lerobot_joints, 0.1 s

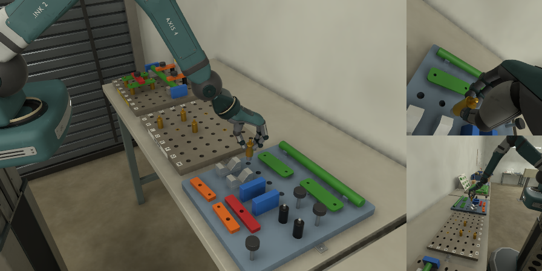R joints 2 45 111 -13 0, 620 -6 996, 0 0 -100, 100 -3 1, 13, tips 16 34 123, 24 64 125, 6 60 124. Torso joints 814. Base. Camera 370 -730 1529, 14 83 -54, 98 -20 -6
{"j1.pos": 2.2, "j2.pos": 44.7, "j3.pos": 110.9, "j4.pos": -13.0, "j5.pos": -0.3, "grip.pos": 13, "thumb_x.pos": 16.3, "thumb_y.pos": 34.4, "thumb_z.pos": 122.9, "index_x.pos": 23.7, "index_y.pos": 64.1, "index_z.pos": 124.9, "middle_x.pos": 5.5, "middle_y.pos": 60.3, "middle_z.pos": 124.0, "t1.pos": 813.6, "forward.pos": 0.0, "left.pos": 0.0, "turn_left.pos": 0.0}

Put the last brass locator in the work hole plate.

{"j1.pos": -2.6, "j2.pos": 42.7, "j3.pos": 116.8, "j4.pos": -16.3, "j5.pos": 0.0, "grip.pos": 0, "thumb_x.pos": 17.3, "thumb_y.pos": 55.4, "thumb_z.pos": 114.9, "index_x.pos": 21.7, "index_y.pos": 49.1, "index_z.pos": 119.9, "middle_x.pos": 5.6, "middle_y.pos": 51.3, "middle_z.pos": 119.9, "t1.pos": 813.6, "forward.pos": 0.0, "left.pos": 0.0, "turn_left.pos": 0.0}
